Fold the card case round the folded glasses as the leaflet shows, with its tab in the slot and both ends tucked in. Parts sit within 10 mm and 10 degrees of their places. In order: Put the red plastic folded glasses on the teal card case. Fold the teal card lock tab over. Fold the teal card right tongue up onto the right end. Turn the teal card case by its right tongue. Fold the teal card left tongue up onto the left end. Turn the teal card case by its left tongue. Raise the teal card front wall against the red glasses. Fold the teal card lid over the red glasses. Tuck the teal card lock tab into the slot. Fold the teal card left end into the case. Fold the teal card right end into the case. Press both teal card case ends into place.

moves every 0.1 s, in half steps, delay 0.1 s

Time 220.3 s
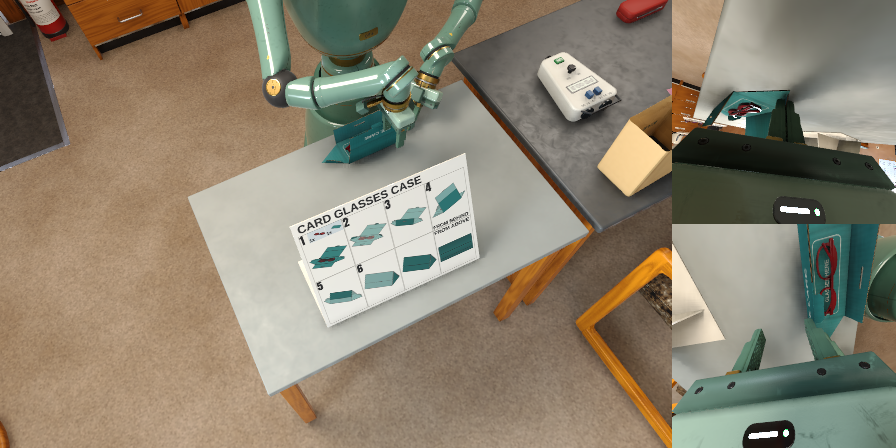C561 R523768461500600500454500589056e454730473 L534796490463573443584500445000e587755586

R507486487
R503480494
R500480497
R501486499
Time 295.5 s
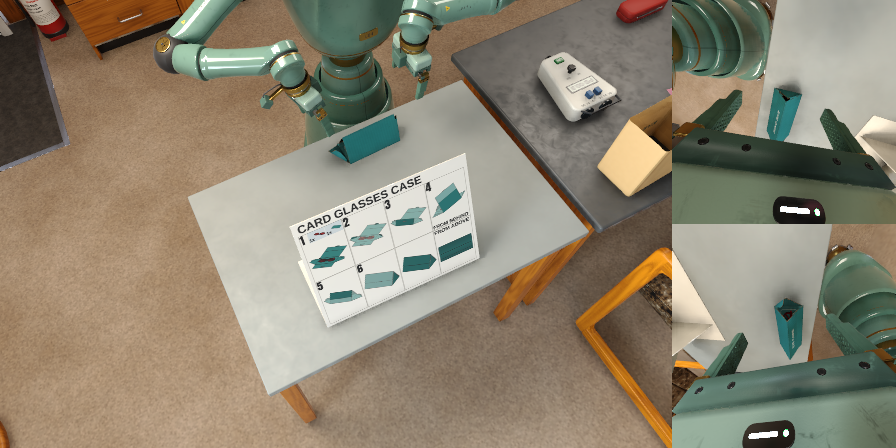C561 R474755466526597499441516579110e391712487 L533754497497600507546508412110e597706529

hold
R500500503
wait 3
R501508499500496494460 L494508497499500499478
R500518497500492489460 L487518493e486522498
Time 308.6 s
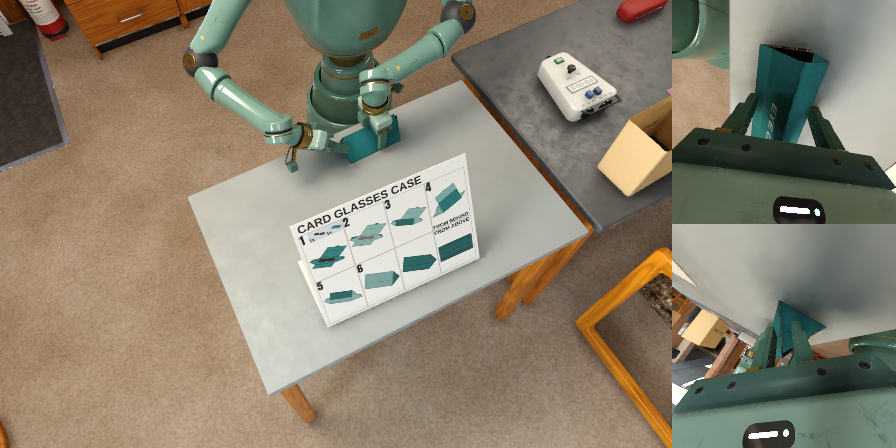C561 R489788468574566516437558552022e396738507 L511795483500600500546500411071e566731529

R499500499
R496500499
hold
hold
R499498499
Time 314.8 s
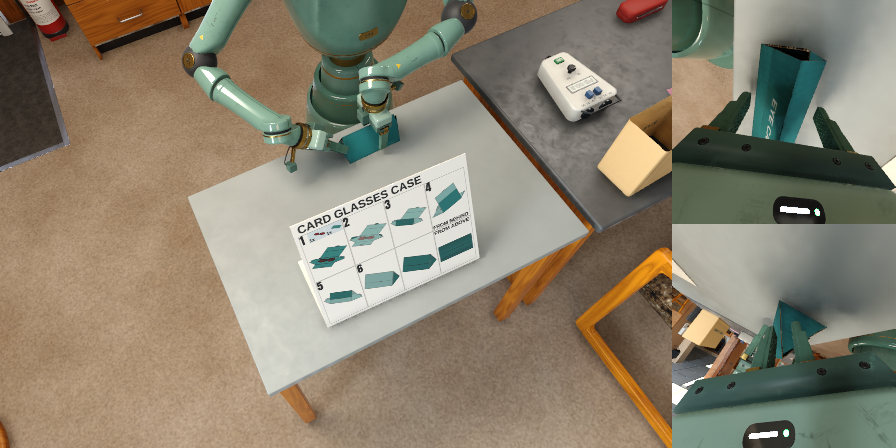C561 R489788468574566516437558552022e396738507 L511792483500600500546500411088e567730528

L501494501
hold
hold
hold
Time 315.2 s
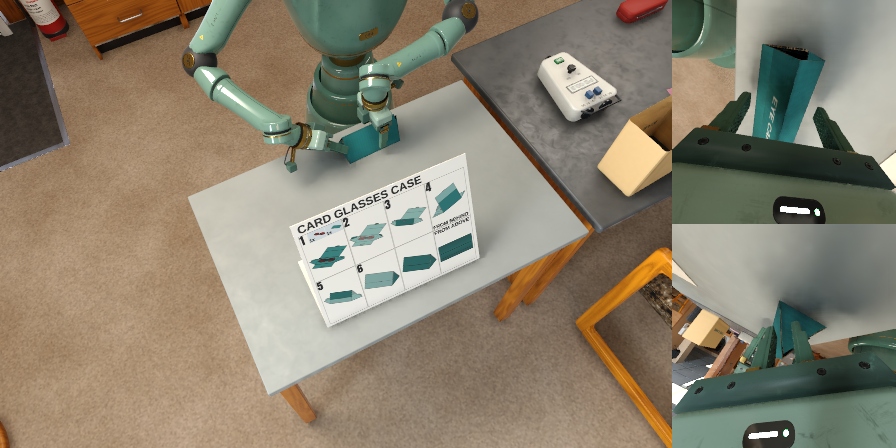C561 R489788468574566516437558552022e396738507 L511791483500600500546500411088e567729528

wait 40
L509496505
L520494511
L534494519
L542494523
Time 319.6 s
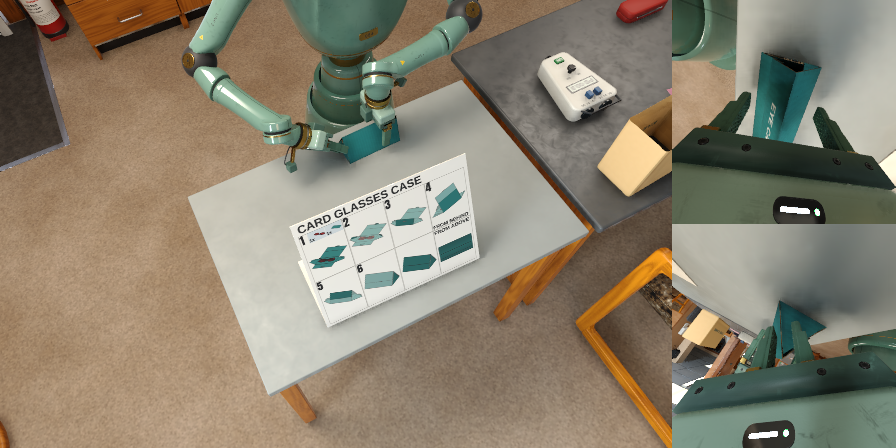C561 R489788468574566516437558552022e396738507 L515790485500600500546500411088e572729529

L544494523499500501500
L542494520499500504500
L533496518497500509500
L526498513496500510500
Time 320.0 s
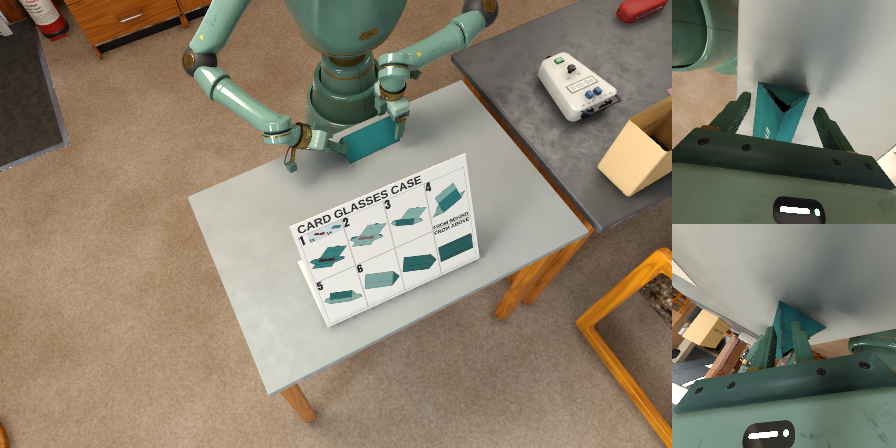C561 R489788468574566516437558552022e396738507 L524789490496600498546500411088e583730534

L524500512495500511500
L524498512493500513500
L524498515493500513500
L522498515495500511460
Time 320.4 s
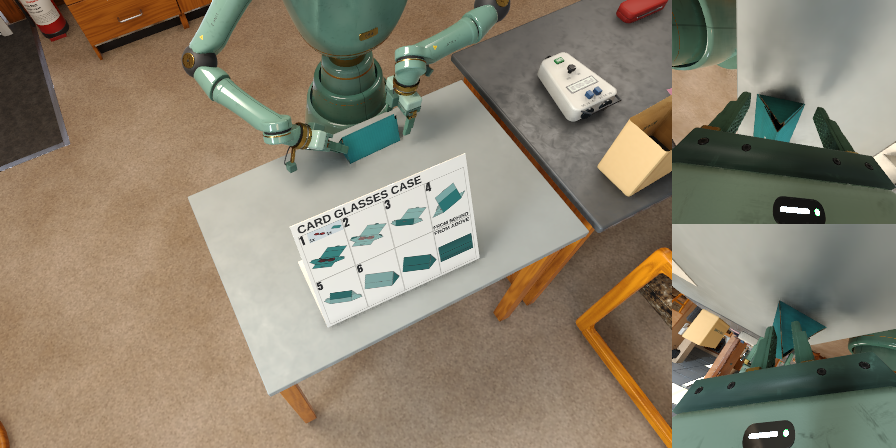C561 R489788468574566516437558552022e396738507 L529789493487599494546500411088e592732542

L517498514495500511460
L514500511495500511460
L510500504495500511460
L504500501492500512464
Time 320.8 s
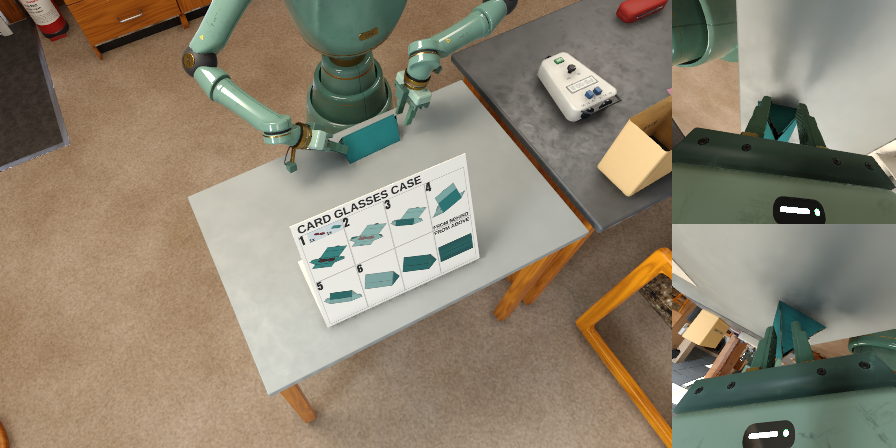C561 R489788468574566516437558552022e396738507 L532788495479597490546501411007e597734549

L500502500492500512500
L499500501495500511500
L499500501497500509500
L496500499497500506500
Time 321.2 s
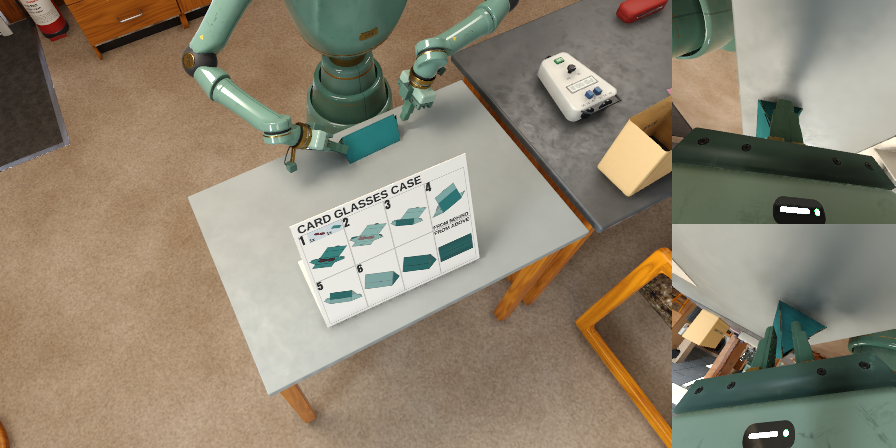C561 R489788468574566516437558552022e396738507 L532789495471595485546500411000e600735554

L493500496
L493500496499500501500
L493500496
L491502497
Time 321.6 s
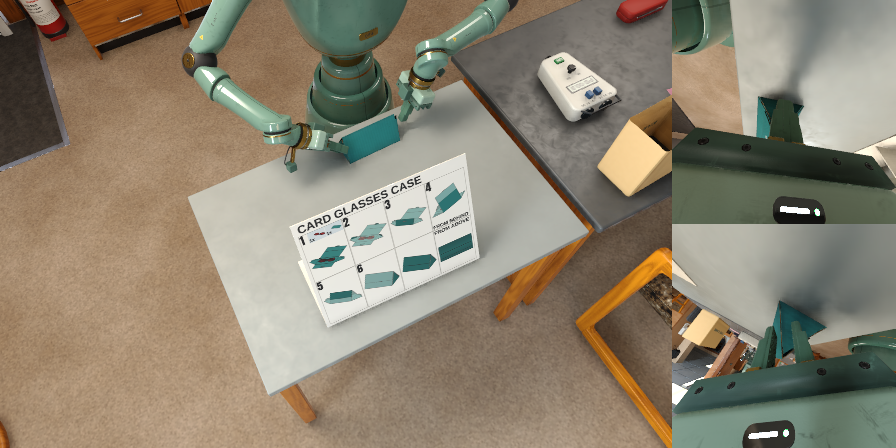C561 R489788468574566516437558552022e396738507 L530789493470594484546500411000e599736553

L494500497
L496500499
hold
hold
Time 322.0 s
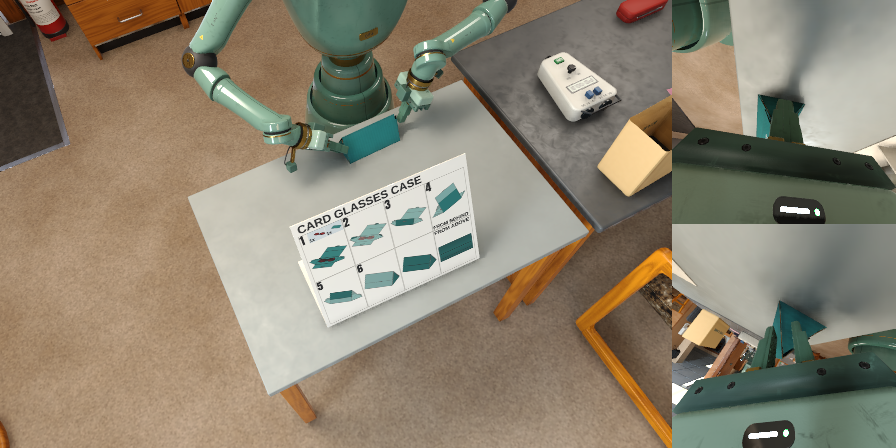C561 R489788468574566516437558552022e396738507 L530789493470594484546500411000e598736553

L500498500
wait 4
L497500500
L496500499
L496500499
L496500499
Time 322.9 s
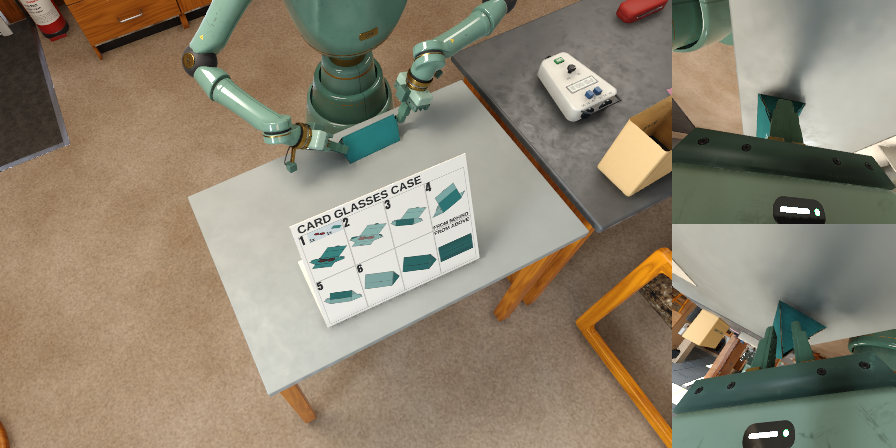C561 R489788468574566516437558552022e396738507 L529789493470594484546500411000e597736552

L494500497
L494500497
L496500499
L496500499
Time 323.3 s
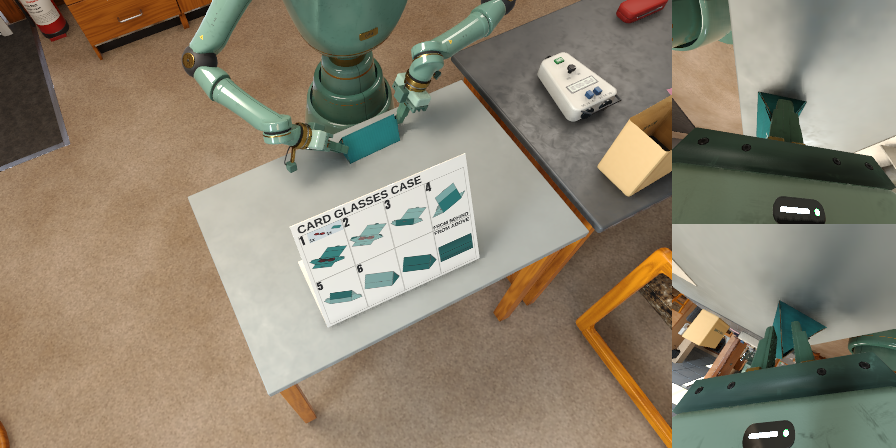C561 R489788468574566516437558552022e396738507 L528789492470594484546500411000e596736551

L496498499
L493498499
L493500499
L494500497
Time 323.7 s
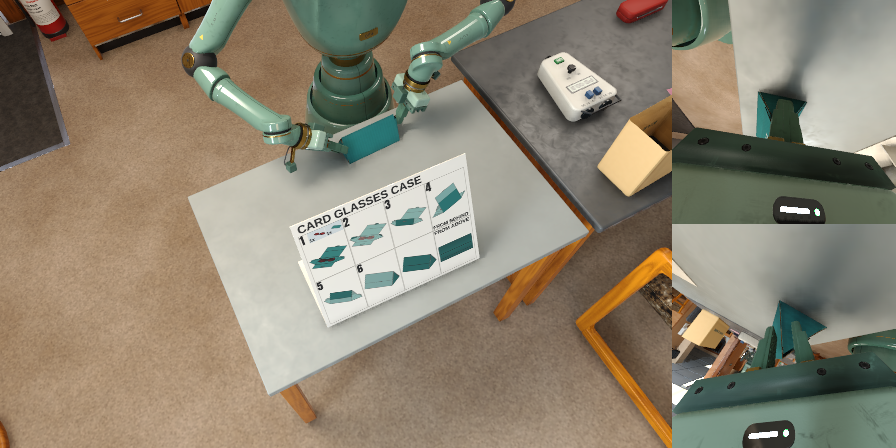C561 R489788468574566516437558552023e396738507 L527789492470594484546500411000e596736551

L493498499
L493498499
L493498499
hold
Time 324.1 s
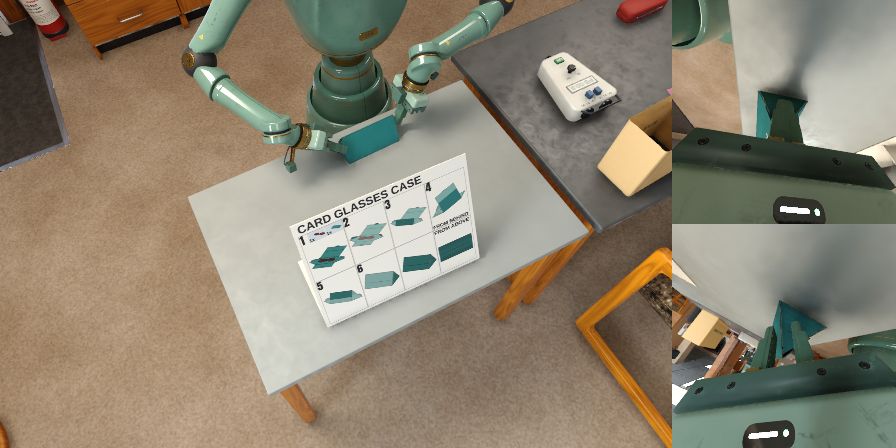C561 R488788468573566516437558552023e396738507 L527790492470594484546500411000e595737550

hold
hold
L494496500
L493496499
L491498497
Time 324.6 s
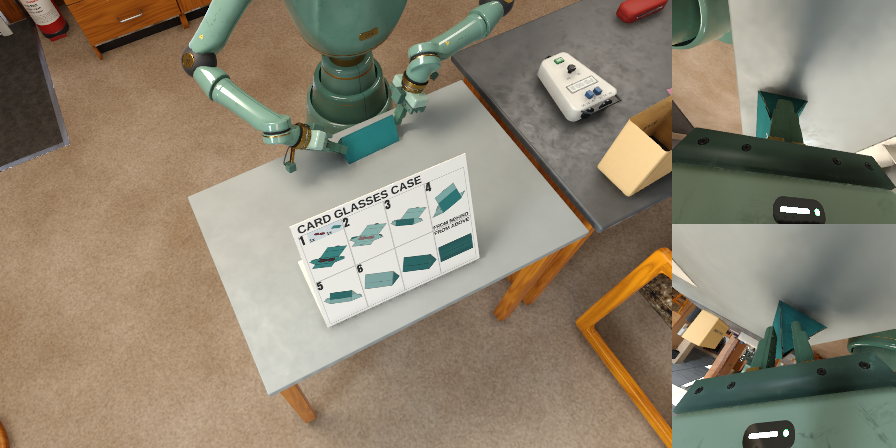C561 R488788468573566516437558551023e396738507 L527789491471594484546500411000e595736550

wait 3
L494498500
hold
L496498502
hold
L499498501
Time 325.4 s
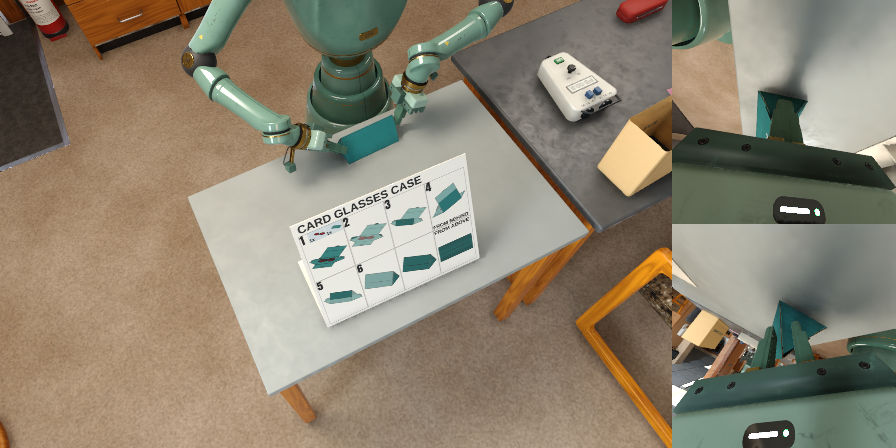C561 R488788468573566516437558551023e396738507 L526789492471594485546500411000e595736550

hold
L499498501
L500498503
L500498503
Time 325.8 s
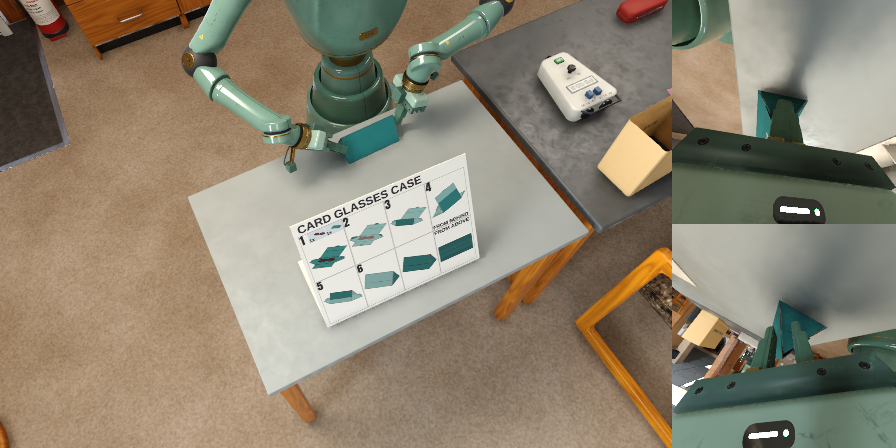C561 R489788468574566516437558552022e396738507 L527789492470594484546500411000e596736551

L501498501
L501498501
L503498503
L503500503
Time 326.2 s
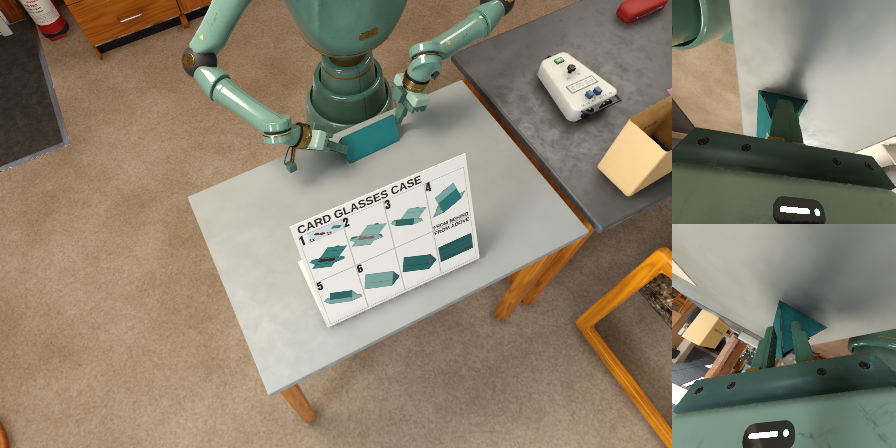C561 R489788468574566516437558552022e396738507 L527789492470594484546500411000e596736551

L506500503
L506500503
L506498503
hold
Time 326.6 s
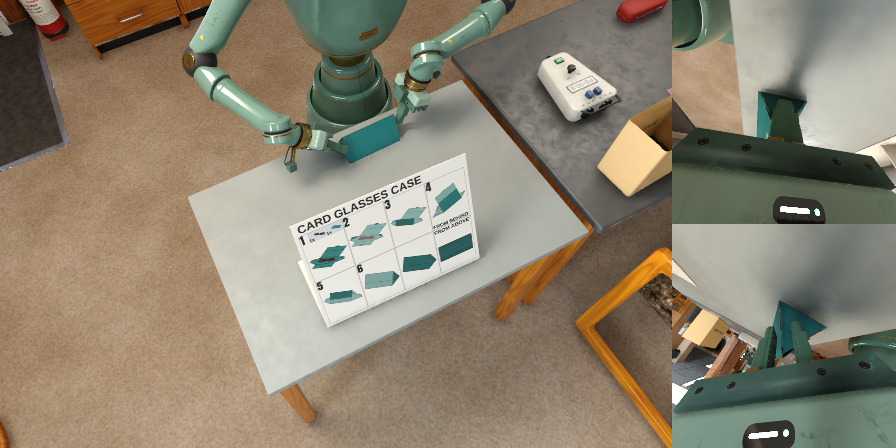C561 R489788468574566516437558552022e396738507 L528789493470594484546500411000e597736552

L503498503
L503500503
hold
hold
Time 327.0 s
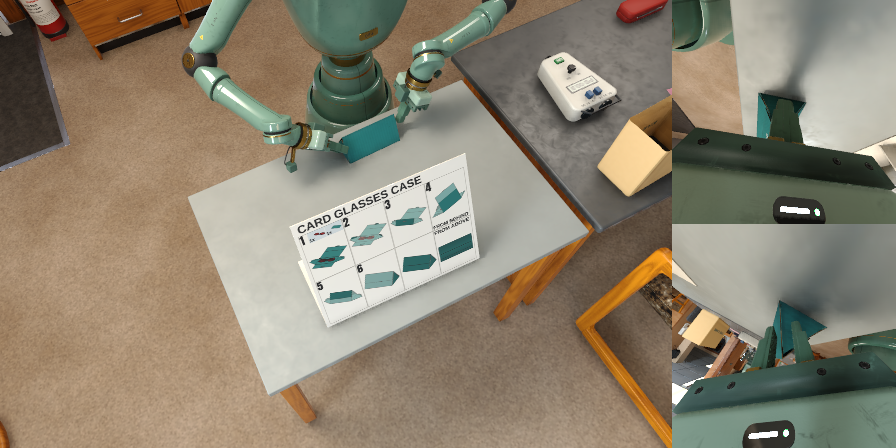C561 R489788468574566516437558552022e396738507 L529789493470594484546500411000e597736552

L500498500
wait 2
L501500501
R499500499
R497500497 L503500503
R494498497 L504498504
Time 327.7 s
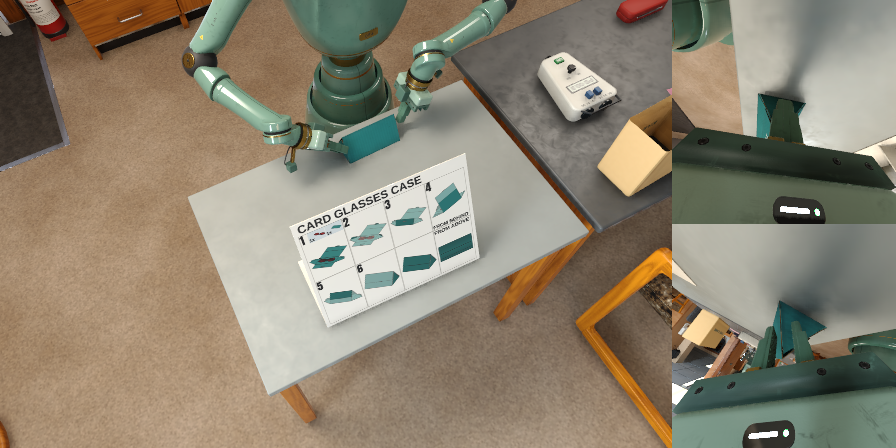C561 R489788468574566516437558552022e396738507 L529789493470594484546500411000e598736552

R491498497 L509496505
R490498496 L513494507
R486496495 L514494508
R483494492 L513492510
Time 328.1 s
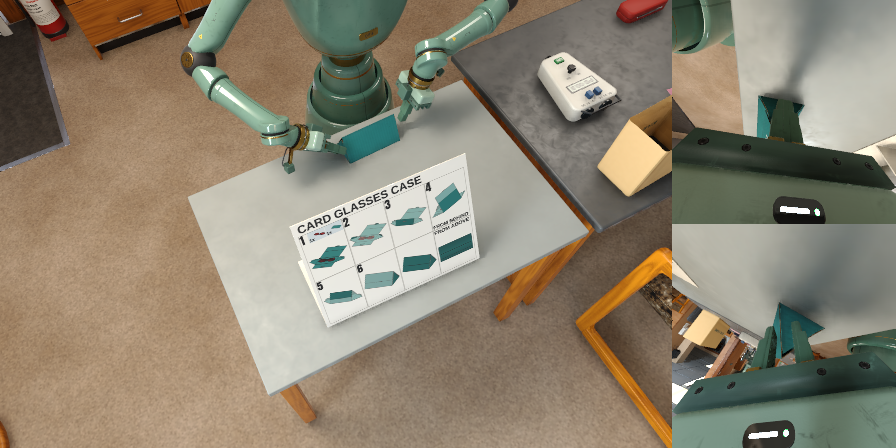C561 R486788466574566516437558552022e395737507 L532788494470594484546500411000e600735554

R481492491 L513486510
R480490492500502503500 L512480508
R480478498502506510500 L509470508
R480464503502512518500 L507460507
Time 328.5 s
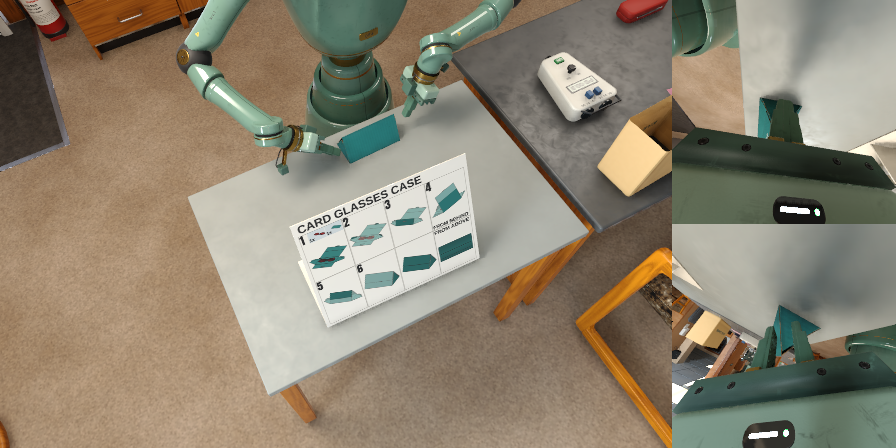C561 R482786465573567515437557553022e391733506 L534785496470594484546500411000e603733555

R480454506502516524500 L506456506
R480452506502516524540 L503454506500500500540
R482450505502516524540 L506454506500500500540
R483450503504516525540 L509450505500500500540
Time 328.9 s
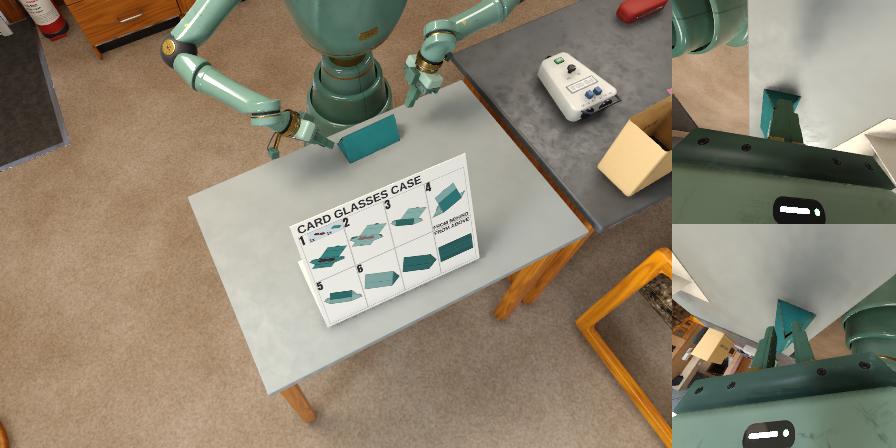C561 R478774466560580507435543562063e385721501 L536774497470594484546499411037e607728554

R486448503504518525540 L509450508503500500540e514476494
R489446500502518527536 L507450510503500500540
R490446502504516525500 L507448510500500500534
R490448502502516524500 L509452508
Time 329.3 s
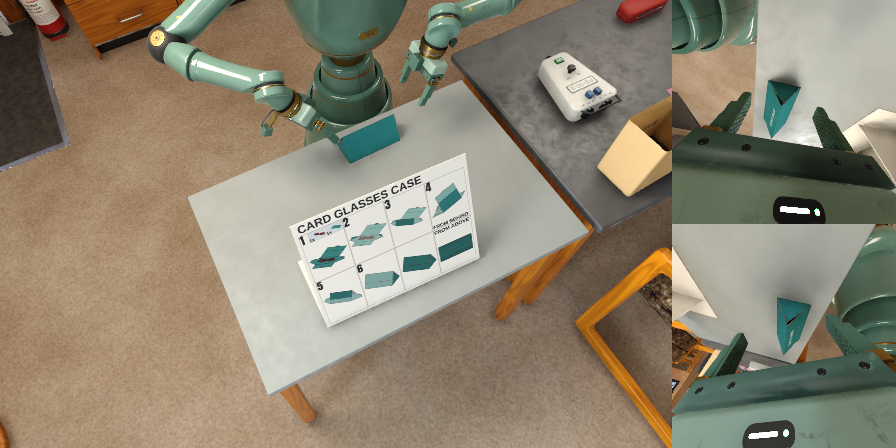C561 R475764466546589502436531570110e385712494 L537764499470594484546500411101e610722552

R492458503502512518500 L507462507
R494472503502508513500 L503474506
R497486503 L500488503
R500494503501500501500
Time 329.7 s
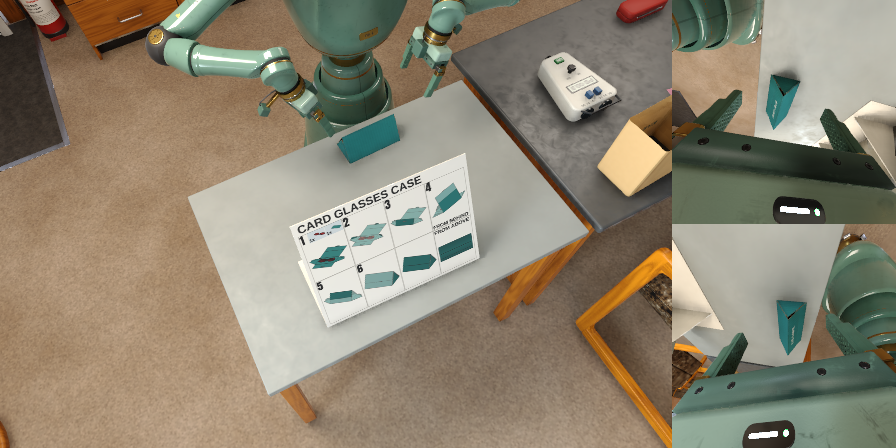C561 R474756467534594500439523576110e386709490 L538757500470594484546500411110e612718552

hold
R500500500
hold
hold
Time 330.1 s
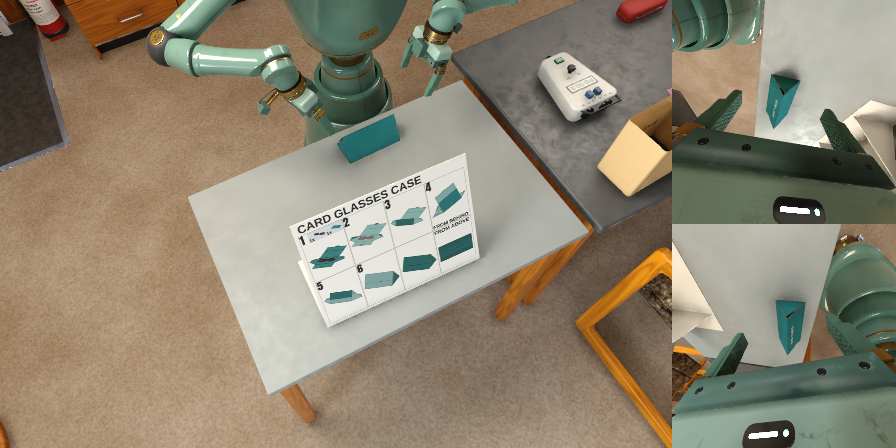C561 R474756467534594501439522576110e387710490 L538757500470594484546500411110e612718552

hold
hold
hold
hold
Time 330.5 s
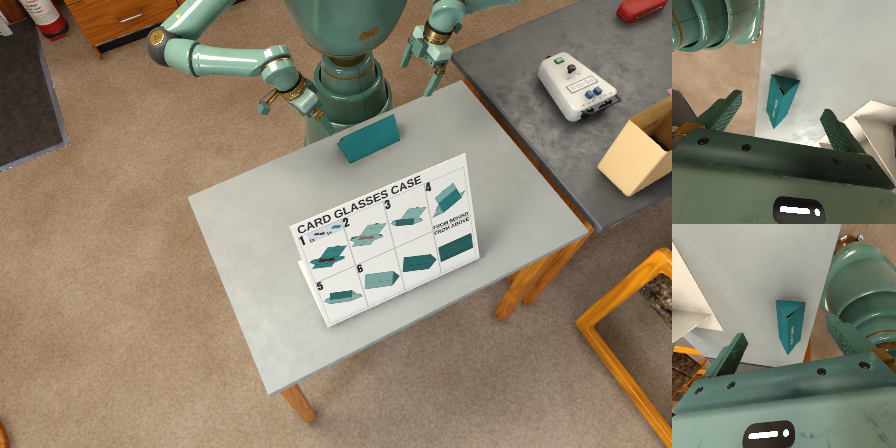C561 R474756467534594501439522576110e387710490 L538757500470594484546500411110e612718552

hold
hold
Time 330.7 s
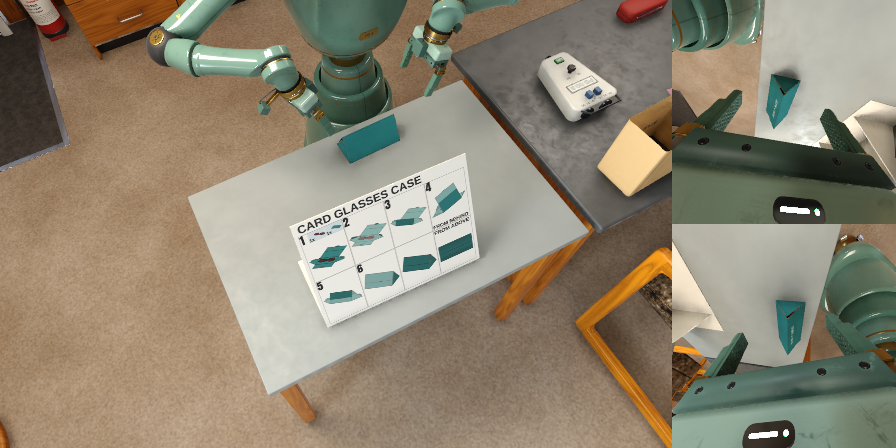C561 R474756467534594501439522576110e387710490 L538757500470594484546500411110e612718552

hold
hold
hold
hold
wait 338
done
